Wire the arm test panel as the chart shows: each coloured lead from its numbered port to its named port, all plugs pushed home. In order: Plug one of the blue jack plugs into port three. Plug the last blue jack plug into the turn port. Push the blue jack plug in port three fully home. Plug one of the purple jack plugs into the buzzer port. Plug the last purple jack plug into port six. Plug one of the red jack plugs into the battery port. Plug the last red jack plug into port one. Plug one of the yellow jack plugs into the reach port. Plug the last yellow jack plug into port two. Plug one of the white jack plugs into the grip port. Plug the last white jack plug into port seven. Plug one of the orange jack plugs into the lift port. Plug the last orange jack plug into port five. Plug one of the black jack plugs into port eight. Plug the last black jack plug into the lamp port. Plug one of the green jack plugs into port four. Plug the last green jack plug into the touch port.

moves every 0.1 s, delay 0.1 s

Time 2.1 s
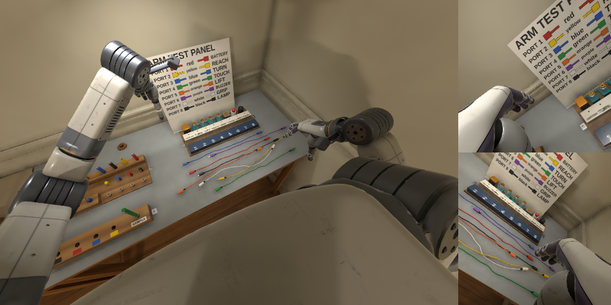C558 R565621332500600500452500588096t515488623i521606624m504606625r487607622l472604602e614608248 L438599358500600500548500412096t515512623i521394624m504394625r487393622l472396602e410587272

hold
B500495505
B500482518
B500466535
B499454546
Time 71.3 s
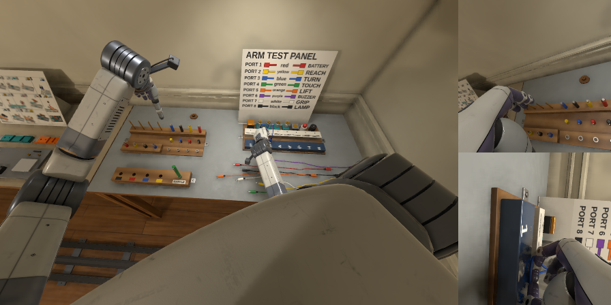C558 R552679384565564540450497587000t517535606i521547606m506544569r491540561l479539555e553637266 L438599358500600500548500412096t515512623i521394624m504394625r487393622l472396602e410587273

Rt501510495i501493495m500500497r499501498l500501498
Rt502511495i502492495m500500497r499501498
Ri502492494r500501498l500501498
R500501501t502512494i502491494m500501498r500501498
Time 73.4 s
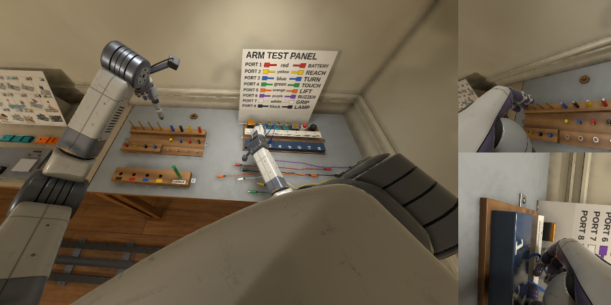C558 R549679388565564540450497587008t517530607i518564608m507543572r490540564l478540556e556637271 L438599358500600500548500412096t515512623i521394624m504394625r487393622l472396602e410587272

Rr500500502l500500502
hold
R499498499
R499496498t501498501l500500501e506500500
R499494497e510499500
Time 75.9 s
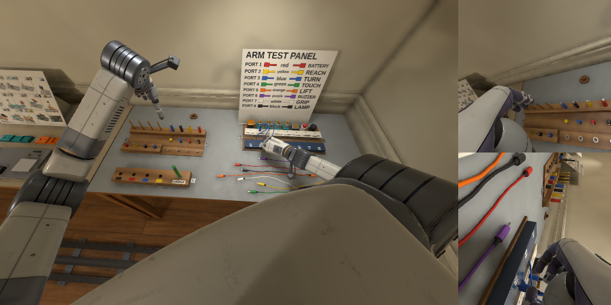C558 R555673372508557582401496512011t518529606i517566608m507544574r490540566l479539559e617605272 L438599358500600500548500412096t515512623i521394624m504394625r487393622l472396602e409587272

hold
R501499503501500500500
R501497507502500499500
R502496511504500499500
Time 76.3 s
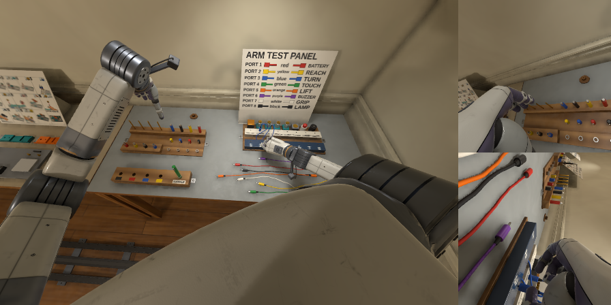C558 R556673373508556582401496512011t518529606i517566608m507544574r490540566l479539559e617605273 L438599358500600500548500412096t515512623i521394624m504394625r487393622l472396602e410587272

R502495513505500499500
R502496514505500500500
R501496514504500500500
R501498512
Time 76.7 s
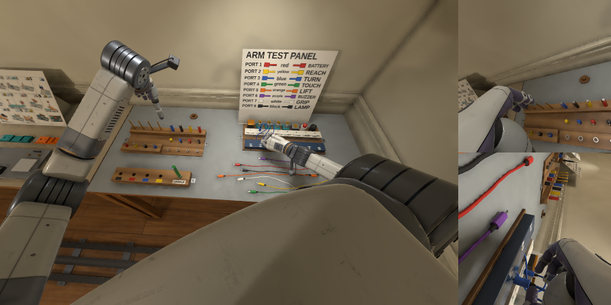C558 R556671378508551586401496512011t518529606i517566608m507544574r490540566l479539559e614608274 L438599358500600500548500412096t515512623i521394624m504394625r487393622l472396602e410587272

R501499510501500500500
hold
hold
hold
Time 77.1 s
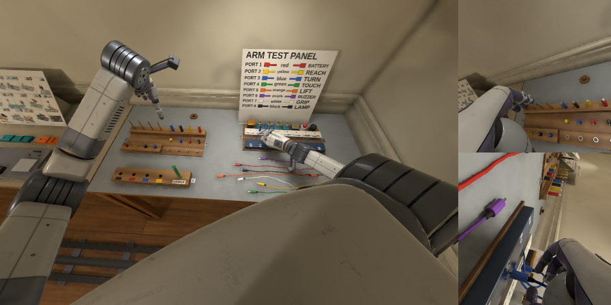C558 R557670381508550586401496512011t518529606i517566608m507544574r490540566l479539559e614608276 L438599358500600500548500412096t515512623i521394624m504394625r487393622l472396602e410587272

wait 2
Rt500504500i501495500
hold
Rt500504500i501495500
Ri500495500
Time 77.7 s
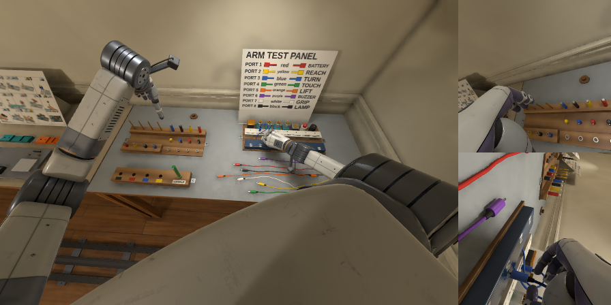C558 R557670381508550586401496512006t518532607i518562608m507544574r490540566l479539559e614608276 L438599358500600500548500412096t515512623i521394624m504394625r487393622l472396602e410587272

Ri500495500
Rt499502500i500495500
Rt500503500i501495500
Rt500503500i501495500
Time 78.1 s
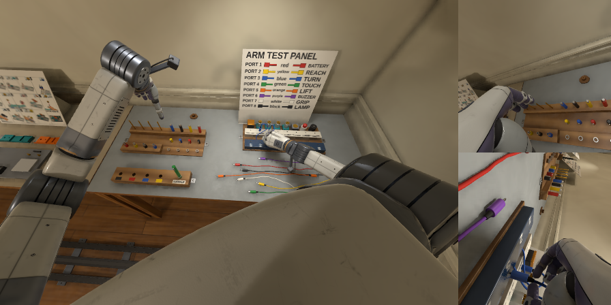C558 R557670381508550586401496512000t517534607i519556608m507544574r490540566l479539559e614608276 L438599358500600500548500412096t515512623i521394624m504394625r487393622l472396602e410587272

Rt500503500
Rt500499499i500499499
Rt501504497i501495497m500500499r500500498l500500499
Rt501509495i502491494m500500497r500500497l500500497
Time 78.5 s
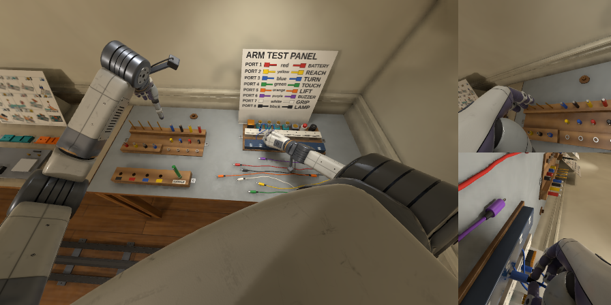C558 R557670381508550586401496512000t517535607i519553608m507544574r490540566l479539559e614608276 L438599358500600500548500412096t515512623i521394624m504394625r487393622l472396602e410587272

Rt501512494i502489493
Rm500500497r500500497l501500497
R500501500t501507496i502493496m500500497r500500497
R500503500t501505498i501495498m500500497r500500497l501501498
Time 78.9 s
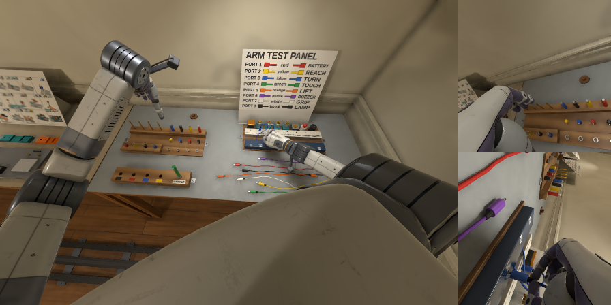C558 R557670381508550586401496512000t517537606i519552608m507544570r490540562l479539556e614608276 L438599358500600500548500412096t515512623i521394624m504394625r487393622l472396602e410587272

R500506500i499494497m500500497r500500497l500500498
R501508499t500506497i498493495m500500497r500500497l500500498
R501509500t501508496i501492495m500500497l500500498
R501511500t502509496i502491495m500500497r499501498l500501498
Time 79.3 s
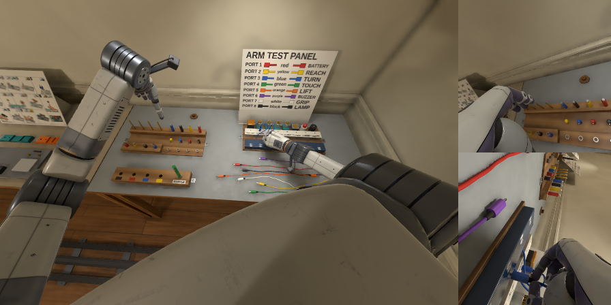C558 R556671382508549587401495511000t516537606i519552608m507544566r491540559l479540553e613609276 L438599358500600500548500412096t515512623i521394624m504394625r487393622l472396602e410587273

R501511500t502510495i502490494m500500497
R501511500t503511495i502489493m500501498l500501499
R501512500r500501499l500501499
R501513500
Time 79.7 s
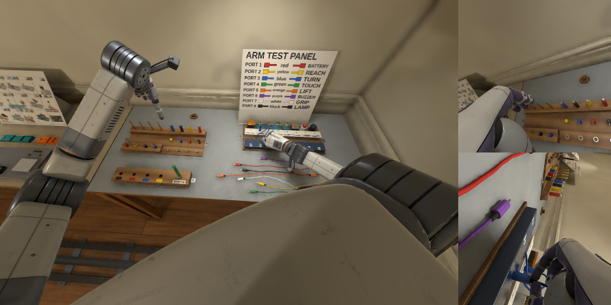C558 R556672383508549587401495511000t515537605i520552608m507545563r490541557l479541552e612610277 L438599358500600500548500412096t515512623i521394624m504394625r487393622l472396602e410587273

R502514499r500502499
hold
R502512499
R502510499
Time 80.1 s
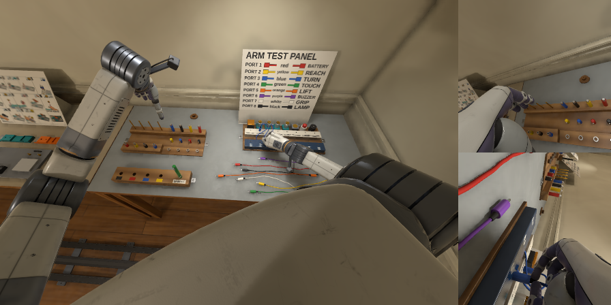C558 R556672383507549587401495511000t515537605i520552607m507545563r490542556l478541551e612610277 L438599358500600500548500412096t515512623i521394624m504394625r487393622l472396602e410587273

R502507499
R502505499
R502503499
hold
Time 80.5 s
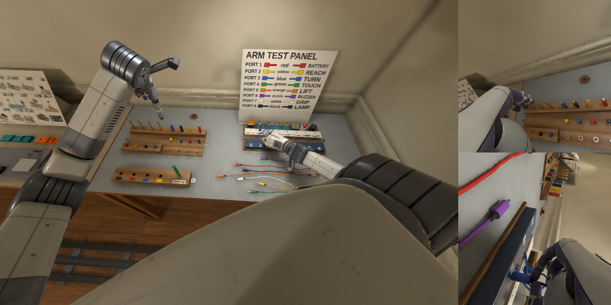C558 R556672382508550586401495511000t515537605i520552608m507545563r490542556l478541551e613609276 L438599358500600500548500412096t515512623i521394624m504394625r487393622l472396602e410587273

hold
R500500500500500500500
hold
hold
hold
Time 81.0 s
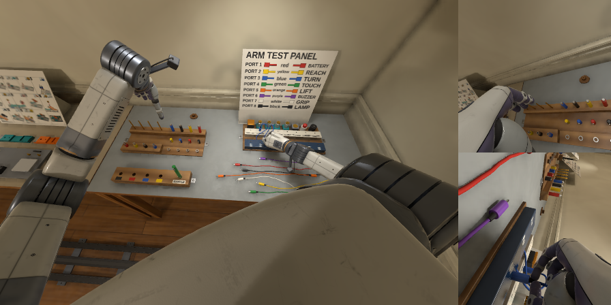C558 R556672382507550586401495511000t515537606i520552608m507545563r490542556l478541551e613609276 L438599358500600500548500412096t515512623i521394624m504394625r487393622l472396602e410587272

R500500500
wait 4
Rt503509496i501491494m500500501l500500501
Rt503501498i500500497m500499505r500500503l501498502
Rt502494501i498510499m499499509r500497506l501498505
Rt502491502i498513500m499501507r500498505l501498507
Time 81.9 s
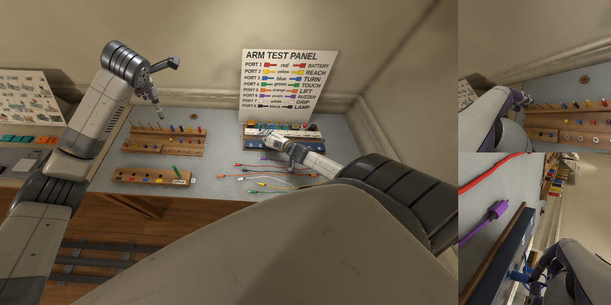C558 R556672382508550586401495511000t516536605i519553607m507544566r490542558l479540553e613609276 L438599358500600500548500412096t515512623i521394624m504394625r487393622l472396602e410587272

Rt501491503i498512501m500500506
Rt500496500i499505501r500500502l500500503
Ri500501500r500500502
Rr500500502l500500501
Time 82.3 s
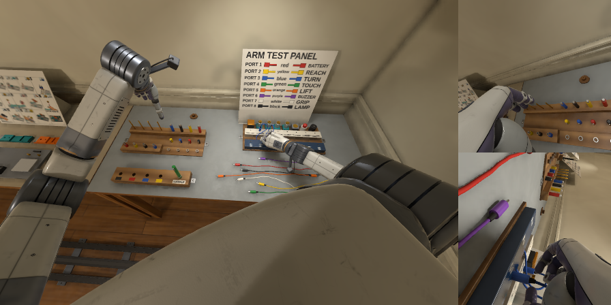C558 R556672382508550586401495511012t518528607i518566608m507544574r490540564l479539559e613609276 L438599358500600500548500412096t515512623i521394624m504394625r487393622l472396602e410587272

R500501498r500500502
R501502494r500500502
R500499489
R499495485
R497488482500502500500
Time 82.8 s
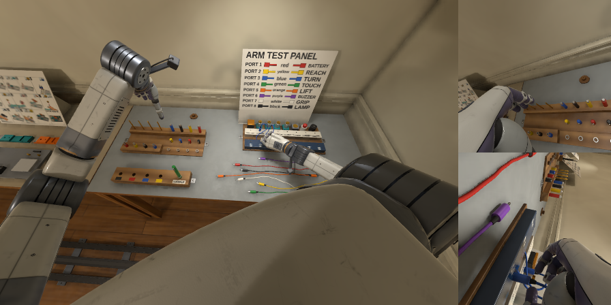C558 R556672379508550586401495511012t518528606i518566608m507544574r490540566l479539559e614609272 L438599358500600500548500412096t515512623i521394624m504394625r487393622l472396602e410587272

R496483481500504500500
R493478481500507500500
R490474481500510499500
R488471483500512500500
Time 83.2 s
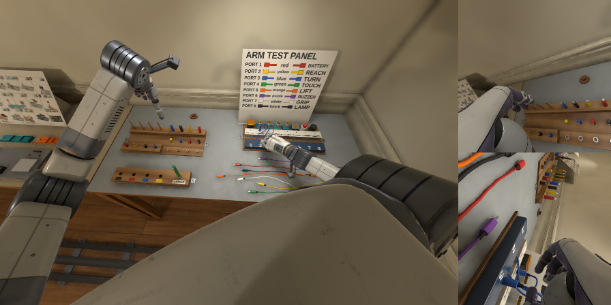C558 R554664371513550586402495518012t518528606i518566608m507544574r490540566l479539559e615609263 L438599358500600500548500412096t515512623i521394624m504394625r487393622l472396602e409587272

R485470485500513500500
R485474488500511500500
R487481492500509500500
R491488495500506500500
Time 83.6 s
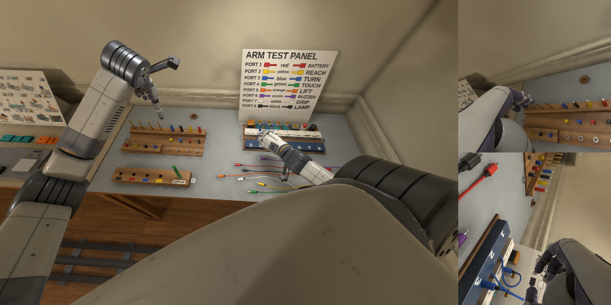C558 R550654365527550582406496533012t518528606i518566608m507544574r490540566l479539559e610613256 L438599358500600500548500412096t515512623i521394624m504394625r487393622l472396602e410587272

hold
hold
hold
B499499498
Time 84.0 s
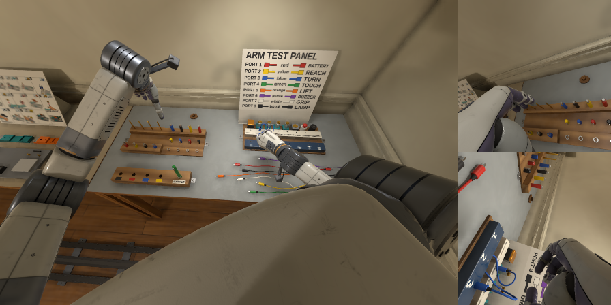C558 R548651364530550581407496537012t518528606i518566608m507544574r490540566l479539559e609614255 L438599358500600500548500412096t515512623i521394624m504394625r487393622l472396602e410587272

B497495488
R500500500 B493487472
B488480454
B485474443
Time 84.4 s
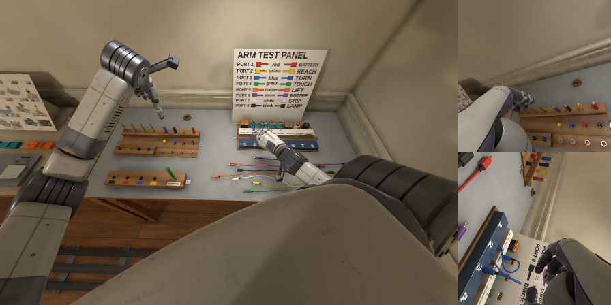C558 R549651364530550581407496537012t518528606i518566608m507544574r490540566l479539559e610614255 L438599358501600500548500412096t515512623i521394624m504394625r487393622l472396602e411587272

B485471438
B487472442
B491477452
B495485469
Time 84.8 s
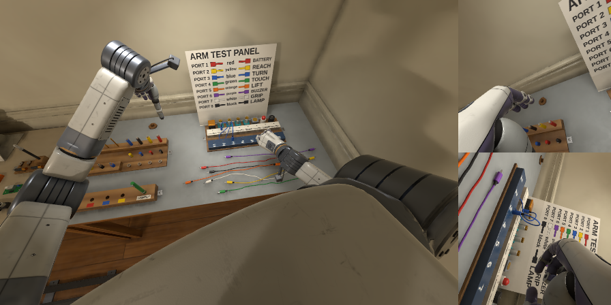C558 R547652364529550581407495537012t518528606i518566608m507544574r490540566l479539559e607614255 L437599358499600500548500412096t515512623i521394624m504394625r487393622l472396602e408587272

B498494487
hold
hold
hold
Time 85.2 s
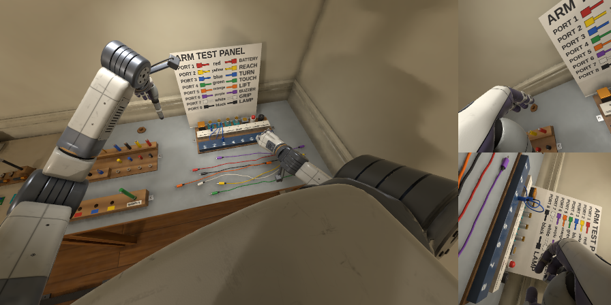C558 R548651364530550581407496537012t518528606i518566608m507544574r490540566l479539559e609614255 L438599358500600500548500412096t515512623i521394624m504394625r487393622l472396602e410587273

hold
hold
hold
hold
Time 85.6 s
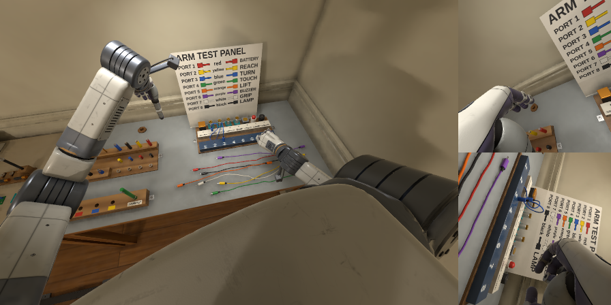C558 R548652364530550581407496537012t518528606i518566608m507544574r490540566l479539559e608615255 L437599358500600500548500412096t515512623i521394624m504394625r487393622l472396602e409587272

hold
hold
hold
R503501500499495501500
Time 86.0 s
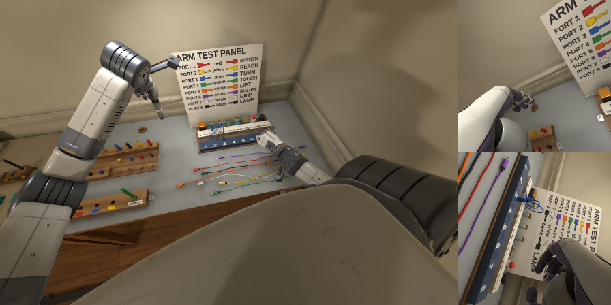C558 R548651364530550581407496537012t518528606i518566608m507544574r490540566l479539559e609615255 L438599358500600500548500412096t515512623i521394624m504394625r487393622l472396602e410587272

R505501501498488501500
R509502502496480501500
R512503503495474501500
R515504503495471500500
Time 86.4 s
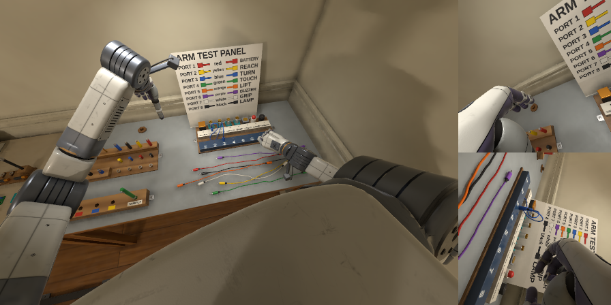C558 R550652365510554584401496514012t518528606i518566608m507544574r490540566l479539559e623598267 L438599358500600500548500412096t515512623i521394624m504394625r487393622l472396602e410587272

R517505503496471499500
R517505504497471497500
R517505504498471495500
R516506504499471493500
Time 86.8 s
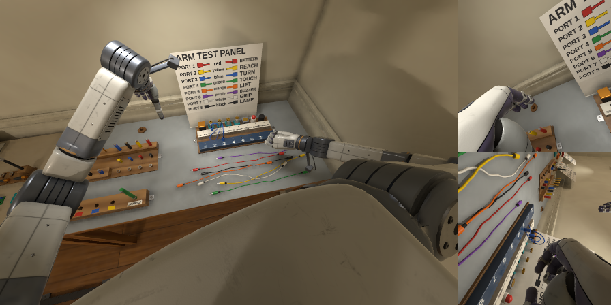C558 R556654366478557579403499474012t518528606i518566608m507544574r490540566l479539559e629575286 L438599358500600500548500412096t515512623i521394624m504394625r487393622l472396602e410587272

R516507504500472492500
R516507505501473490500
R516507504502473488500
R516506503502474485500
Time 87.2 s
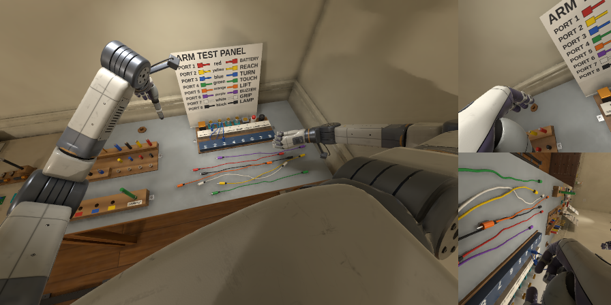C558 R561657368458560568421512440012t518528606i518566608m507544574r490540566l479539559e626566300 L438599358500600500548500412096t515512623i521394624m504394625r487393622l472396602e410587272

R516507503502476484500
R516508503502477482500
R515509503502478480500
R515509504502480478500
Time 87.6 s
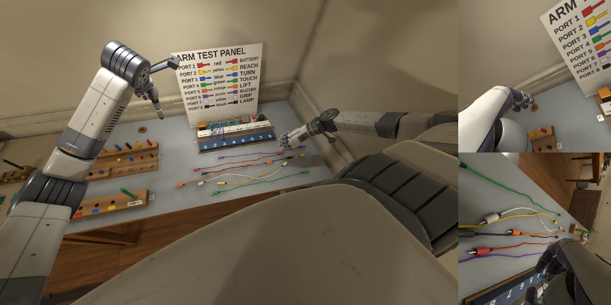C558 R567660369453569555449530419012t518528606i518566608m507544574r490540566l479539559e623568304 L438599358500600500548500412096t515512623i521394624m504394625r487393622l472396602e410587272

R514509504501482477500
R514509504500484476500
R514509504500485474500
R514510503498487473500
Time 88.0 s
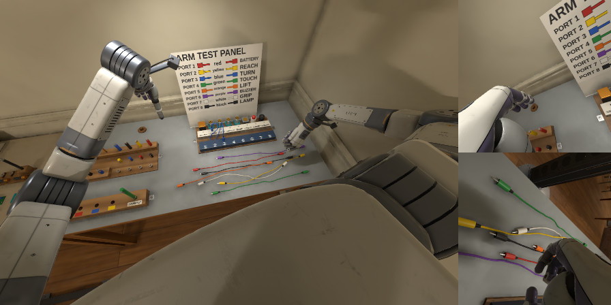C558 R574665370466582547482543412012t518528606i518566608m507544574r490540566l479539559e620572307 L438599358500600500548500412096t515512623i521394624m504394625r487393622l472396602e410587272

R514509503497488473500
R513510504495490472500
R513510504494491472500
R512511504493493472500
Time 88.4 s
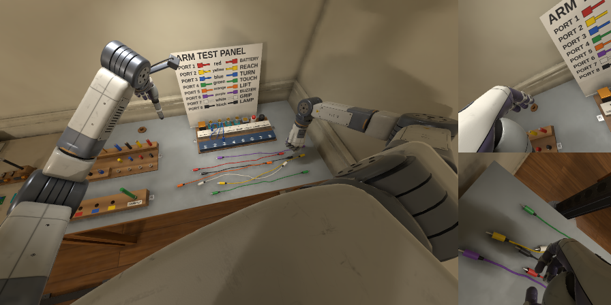C558 R581669371492592539511540409012t518528606i518566608m507544574r490540566l479539559e614581312 L438599358500600500548500412096t515512623i521394624m504394625r487393622l472396602e410587272

R513511503492494472500
R512511503490495472500
R512511503489496473500
R509510502489498475500
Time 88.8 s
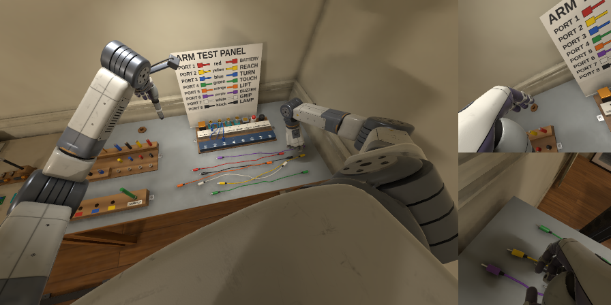C558 R587672373525593529529521407012t518528606i518566608m507544574r490540566l479539559e601591319 L438599358500600500548500412096t515512623i521394624m504394625r487393622l472396602e410587272

R508509501489499479500
R505507501491500484500
R504506500493500488500
R502503499496500493500
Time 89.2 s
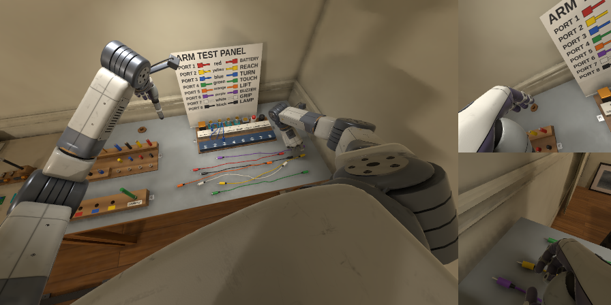C558 R591675373546587518533502406012t518528606i518566608m507544574r490540566l479539559e588597324 L438599358500600500548500412096t515512623i521394624m504394625r487393622l472396602e410587272

hold
hold
R500501500
hold
hold
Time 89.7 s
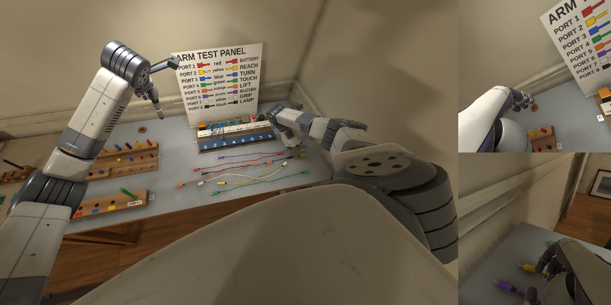C558 R591675373549586517533500406012t518528606i518566608m507544574r490540566l479539559e587597325 L438599358500600500548500412096t515512623i521394624m504394625r487393622l472396602e410587272

R505503502
R511506504500501500500
R517511507500502500500
R520514508500503500500
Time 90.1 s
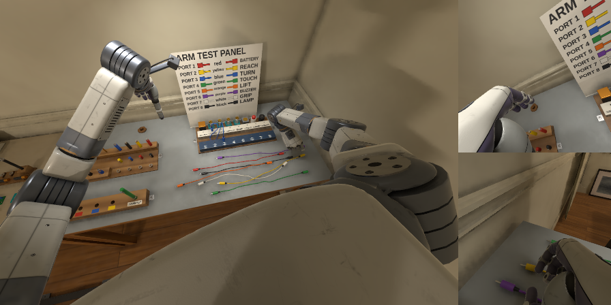C558 R594677374549586516532500405012t518528606i518566608m507544574r490540566l479539559e585598326 L438599358500600500548500412096t515512623i521394624m504394625r487393622l472396602e410587272

R520518508500503500500
R516519507
R511519504
R507516502
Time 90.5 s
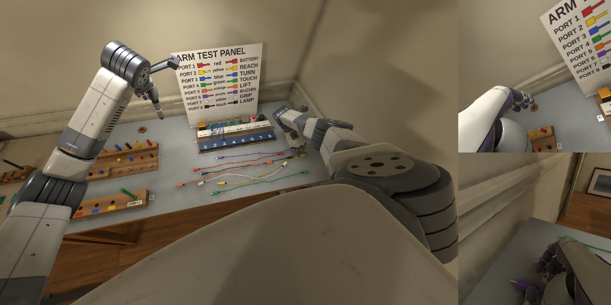C558 R601684377549586514529500404012t518528606i518566608m507544574r490540566l479539559e575601328 L438599358500600500548500412096t515512623i521394624m504394625r487393622l472396602e410587272

R503513501
R501510501
R500506501
hold
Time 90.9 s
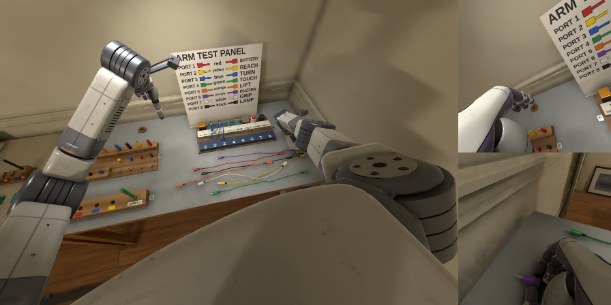C558 R602689377549586515529500404012t518528606i518566608m507544574r490540566l479539559e568602329 L438599358500600500548500412096t515512623i521394624m504394625r487393622l472396602e410587272

hold
hold
hold
hold
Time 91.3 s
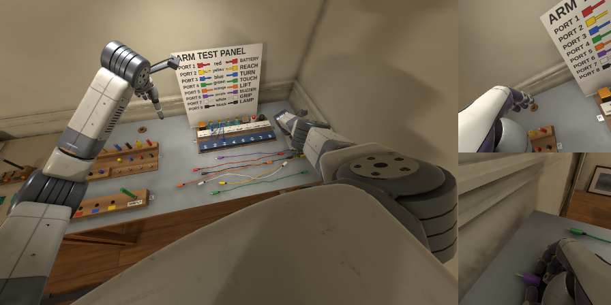C558 R602689378549586515529500404011t518529606i518566608m507544574r490540566l479539559e566603329 L438599358500600500548500412096t515512623i521394624m504394625r487393622l472396602e410587273

hold
Ri499500500
Rt499503500i500497500
Rt499504500i500495500
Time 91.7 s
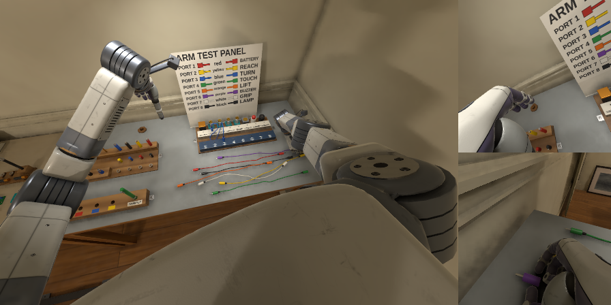C558 R603689378549586515529500404011t518529606i517566607m507544574r490540566l479539559e566602329 L438599358500600500548500412096t515512623i521394624m504394625r487393622l472396602e410587273

Rt500504500
R500501499t500503500i501495500
Ri501495500
R500497499t500502500
